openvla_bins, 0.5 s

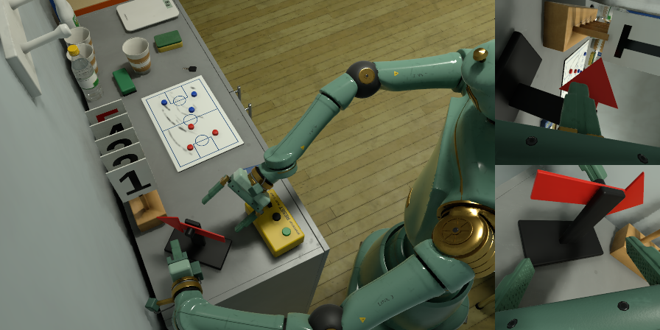R -65 128 1140, -71 66 24, -70 -65 -30, 110. L -180 202 1080, -30 -60 74, -10 -75 -65, 0. Camera 1958, -3 -53 -85

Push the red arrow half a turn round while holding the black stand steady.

123 135 132 131 113 123 255 125 123 133 138 126 123 1
